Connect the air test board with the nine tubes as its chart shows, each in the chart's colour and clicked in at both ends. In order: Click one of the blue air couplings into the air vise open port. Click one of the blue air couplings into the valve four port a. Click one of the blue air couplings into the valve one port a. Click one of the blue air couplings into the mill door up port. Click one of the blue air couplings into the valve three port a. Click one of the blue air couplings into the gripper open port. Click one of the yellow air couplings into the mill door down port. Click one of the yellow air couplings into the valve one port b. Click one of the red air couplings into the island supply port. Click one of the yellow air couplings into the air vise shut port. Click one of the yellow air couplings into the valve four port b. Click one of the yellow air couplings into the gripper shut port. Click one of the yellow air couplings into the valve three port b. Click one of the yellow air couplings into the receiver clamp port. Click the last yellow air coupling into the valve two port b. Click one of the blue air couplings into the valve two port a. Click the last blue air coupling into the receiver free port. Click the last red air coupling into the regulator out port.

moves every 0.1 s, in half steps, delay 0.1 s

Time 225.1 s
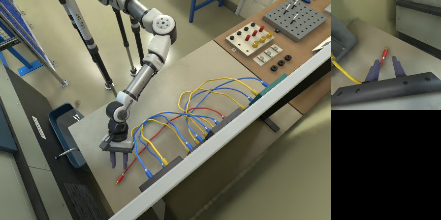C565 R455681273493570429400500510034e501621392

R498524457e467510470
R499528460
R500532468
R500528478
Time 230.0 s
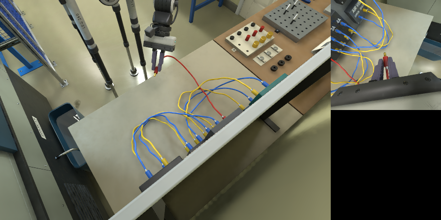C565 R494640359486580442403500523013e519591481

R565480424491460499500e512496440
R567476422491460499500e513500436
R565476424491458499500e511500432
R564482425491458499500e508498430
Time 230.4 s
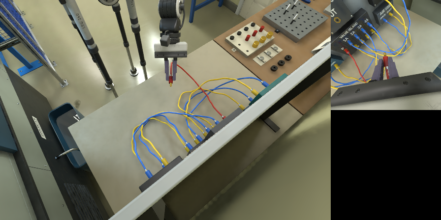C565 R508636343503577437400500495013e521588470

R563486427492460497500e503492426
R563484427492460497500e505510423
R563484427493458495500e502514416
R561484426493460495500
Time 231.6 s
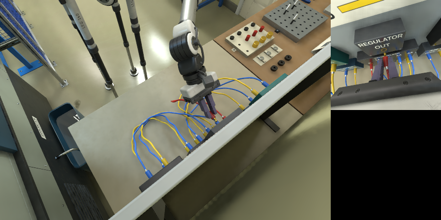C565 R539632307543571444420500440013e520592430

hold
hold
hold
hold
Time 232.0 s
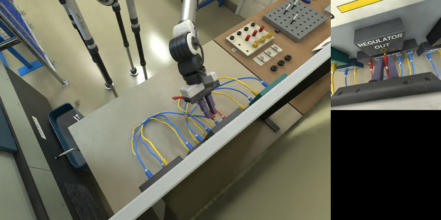C565 R539632307543571443420500440013e520592430

hold
hold
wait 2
R502502497
R507502493
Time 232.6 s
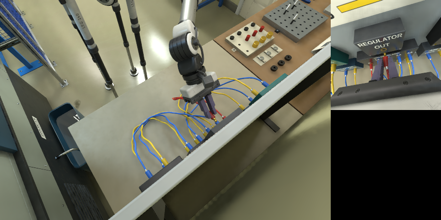C565 R539632307542571443420500440013e520592430

R509502491
R507502493
R507502493
R507502493
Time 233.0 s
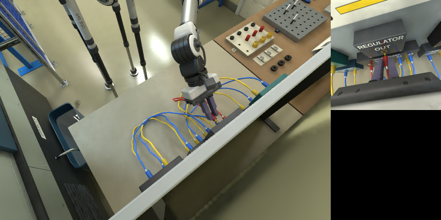C565 R540633305542571443420500440013e520593429

R508502491
R507500490
R507500490
R507500490
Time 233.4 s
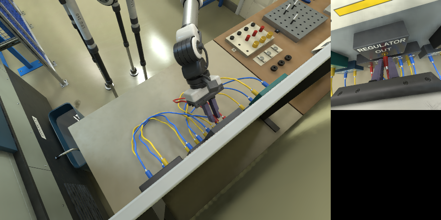C565 R542633304542571444420500440013e519593427

R508500489
R508500489
R509500487
R512500486
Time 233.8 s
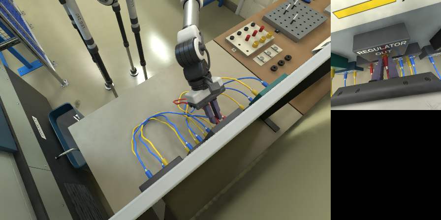C565 R543633303542571444420500440013e519594426

R513500485
R513498485
R512498486
hold
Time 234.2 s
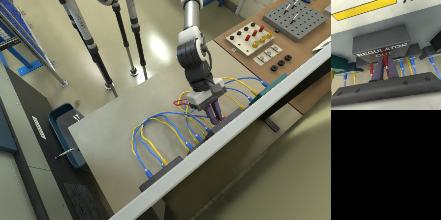C565 R543633302542572445420501440013e518594424

R510498490
R507498493
R505498496
R504498498
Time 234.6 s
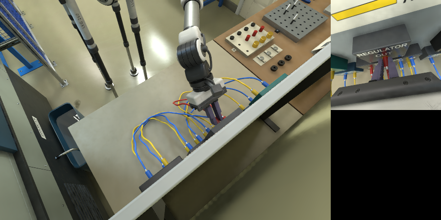C565 R543633302542572445420501440013e518594424

R503498500
hold
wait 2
R500498500
hold
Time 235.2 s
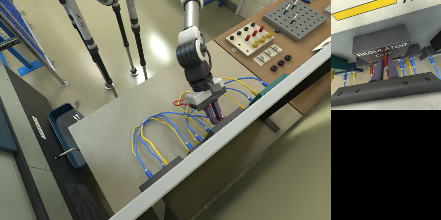C565 R543633302542571444420500440013e519594425

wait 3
R500498503
R499498504
hold
hold
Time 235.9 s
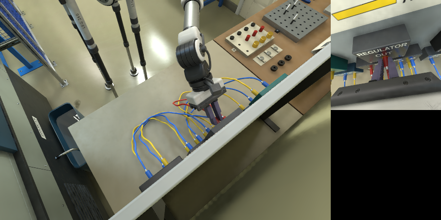C565 R543633302542571443420500441013e519594425

R499498502
hold
hold
hold
R500500500
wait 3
R500500500500500500514
R500500500500500500510
hold
hold
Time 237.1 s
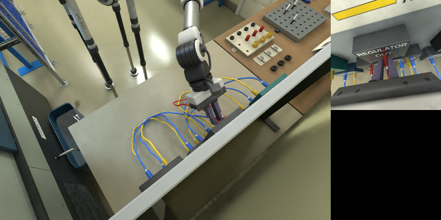C565 R543633302542571443420500440016e519594425

hold
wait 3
R491486513
R482468529498500499500
R472450544497500498500
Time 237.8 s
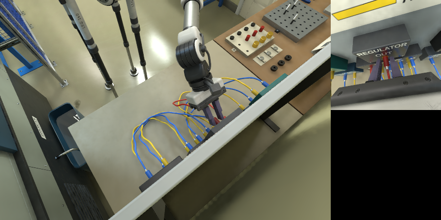C565 R543633302542571443420500440023e519594426

R463444553495500497526
R456460567490500493500e513484572
R454478580485500490500e520508590
R462490590482500487500e520518601
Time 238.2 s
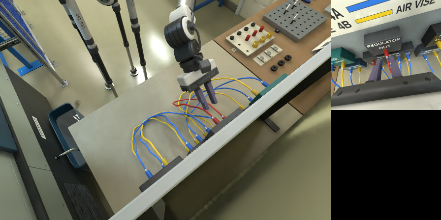C565 R536623313545567441420500440023e520588438

R468490595480500486500
R473492595479500485500
R471490594479500485500
R471492587480500486500
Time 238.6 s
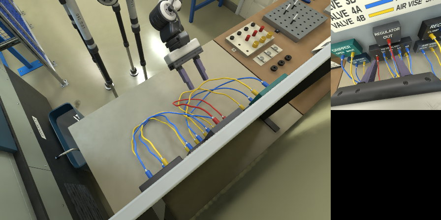C565 R529620332551553432420500440049e523591459

R471492580484500489500
R478496563488500489500e490516566
R488498545491500492500e490508549
R494500523e496508524
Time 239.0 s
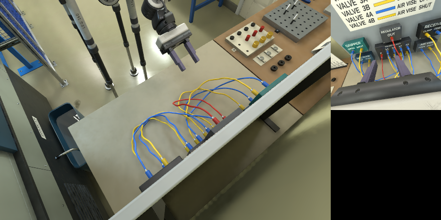C565 R523619348555540426420500440049e522595476

R499500509e499506509
Re500502500
hold
hold
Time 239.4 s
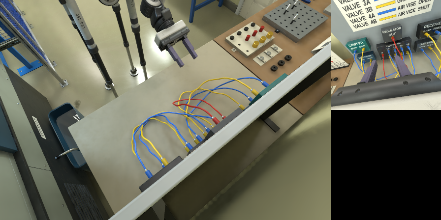C565 R522619351555538426420500440049e521596480

hold
hold
hold
hold
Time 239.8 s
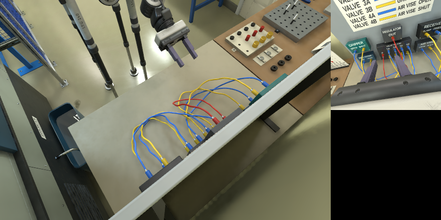C565 R522619351555538426420500440049e521596480

hold
hold
hold
hold
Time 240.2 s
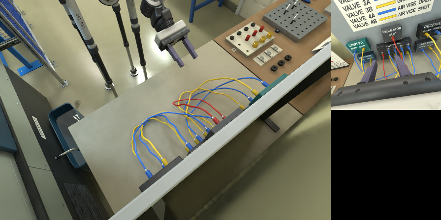C565 R522619351555538426420500440049e521596480

done
